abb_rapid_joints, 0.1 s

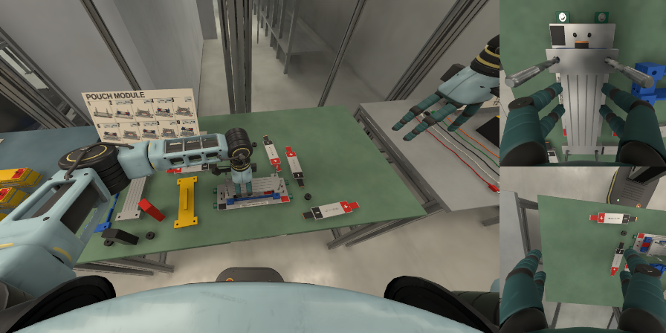R joints 90 73 -65 90 -90 115 92, 449 -440 340, 0 0 -100, -25 97 0, 112, tips 19 -66 131, 19 66 131, -19 66 131, -19 -66 131. L joints 71 23 -89 97 -108 84 82, 427 23 77, 0 -3 -100, 99 13 0, 50, tips 19 32 131, 19 -34 131, -19 -34 131, -19 32 131. Torso joints 780. Base. Head 0 54. Camera 127 -2 620, 58 0 -82, 0 -100 0
T_ROB_R: MoveAbsJ [90.5,73.1,-65.0,89.8,-90.1,115.3,92.4], vmax, fine, tool0;
T_ROB_R: g_MoveTo 111.7;
T_ROB_R: Set_thumb [18.6,-66.1,131.1];
T_ROB_R: Set_index [18.6,65.9,131.1];
T_ROB_R: Set_middle [-18.6,65.9,131.1];
T_ROB_R: Set_ring [-18.6,-66.0,131.1];
T_ROB_L: MoveAbsJ [70.6,22.8,-89.3,97.1,-108.4,83.8,82.2], vmax, fine, tool0;
T_ROB_L: g_MoveTo 50.3;
T_ROB_L: Set_thumb [18.6,32.2,130.6];
T_ROB_L: Set_index [18.6,-34.2,130.9];
T_ROB_L: Set_middle [-18.6,-34.1,131.0];
T_ROB_L: Set_ring [-18.6,32.5,131.0];
Set_torso [780.4];
Set_base [0.0,0.0,0.0];
Set_head [0.1,54.4];

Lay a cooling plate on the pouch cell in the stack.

T_ROB_R: Set_thumb [18.6,-65.8,131.2];
T_ROB_R: Set_index [18.6,65.7,131.2];
T_ROB_R: Set_middle [-18.6,65.7,131.2];
T_ROB_R: Set_ring [-18.6,-65.7,131.2];
T_ROB_L: MoveAbsJ [67.9,22.0,-91.2,94.2,-111.2,80.3,81.1], vmax, fine, tool0;
T_ROB_L: g_MoveTo 35.3;
T_ROB_L: Set_thumb [18.6,19.3,128.0];
T_ROB_L: Set_index [18.6,-13.3,126.9];
T_ROB_L: Set_middle [-18.6,-13.3,126.9];
T_ROB_L: Set_ring [-18.6,12.4,126.2];
Set_base [-0.2,-0.2,0.0];
